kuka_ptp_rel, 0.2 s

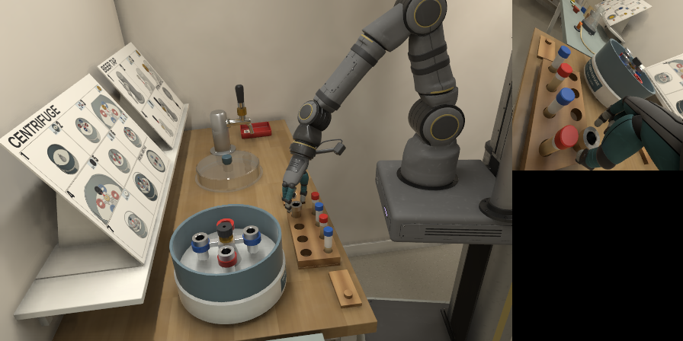R joints -8 8 3 132 65 29 -103, 398 152 61, 0 0 -100, 53 85 0, 27, tips 13 12 105, 12 66 105, 6 36 62. Torso joints 529. Base. Camera 339 905 563, 17 -87 -47, -99 -15 -9

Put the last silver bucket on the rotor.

GRIP(23.8)
SET_thumb({thumb_x -1.1, thumb_y 2.6, thumb_z 0.0})
SET_index({index_x -0.1, index_y -2.4, index_z 0.1})
